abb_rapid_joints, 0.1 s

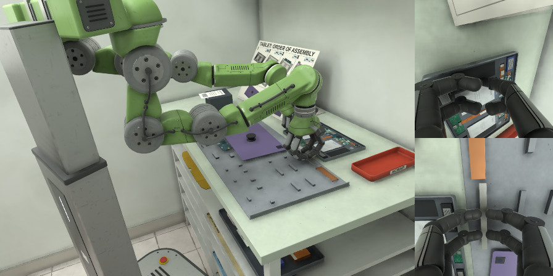R joints 29 -15 85 39 126 140 -59, 454 -409 13, 0 0 -100, -91 41 0, 4, tips 19 -10 131, 18 10 131, -18 10 131, -18 -10 131. L joints -43 77 -12 20 160 66 -8, 634 -307 19, 36 -30 -88, 75 -47 46, 0, tips 0 0 147, 18 -11 108, -18 -11 108, -18 11 108. Torso joints 639. Base. Camera -306 -848 540, 58 68 -45, 72 -68 -12
T_ROB_R: MoveAbsJ [29.4,-14.8,84.7,39.2,125.9,140.1,-59.0], vmax, fine, tool0;
T_ROB_R: g_MoveTo 4.1;
T_ROB_R: Set_thumb [18.9,-9.9,131.1];
T_ROB_R: Set_index [18.4,10.2,131.2];
T_ROB_R: Set_middle [-18.4,10.2,130.9];
T_ROB_R: Set_ring [-18.4,-10.3,131.2];
T_ROB_L: MoveAbsJ [-42.8,76.7,-11.9,19.6,160.2,66.3,-7.6], vmax, fine, tool0;
T_ROB_L: g_MoveTo 0.0;
T_ROB_L: Set_thumb [0.1,0.5,146.8];
T_ROB_L: Set_index [18.4,-11.1,108.5];
T_ROB_L: Set_middle [-18.4,-11.0,108.2];
T_ROB_L: Set_ring [-18.4,11.1,108.1];
Set_torso [639.0];
Set_base [0.0,0.0,0.0];

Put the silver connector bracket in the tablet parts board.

T_ROB_R: MoveAbsJ [29.4,-14.5,84.2,39.3,126.2,139.7,-58.7], vmax, fine, tool0;
T_ROB_R: g_MoveTo 0.0;
T_ROB_R: Set_thumb [18.8,-0.8,124.8];
T_ROB_R: Set_index [18.4,-4.8,121.4];
T_ROB_R: Set_middle [-18.4,-3.7,121.6];
T_ROB_R: Set_ring [-18.4,4.7,121.3];
T_ROB_L: MoveAbsJ [-42.8,76.5,-12.1,18.8,160.5,65.8,-7.4], vmax, fine, tool0;
T_ROB_L: Set_thumb [1.1,-1.5,146.8];
T_ROB_L: Set_index [18.4,-11.5,108.4];
T_ROB_L: Set_middle [-18.4,-10.8,107.9];
T_ROB_L: Set_ring [-18.4,10.7,108.9];
Set_base [0.0,0.2,0.0];
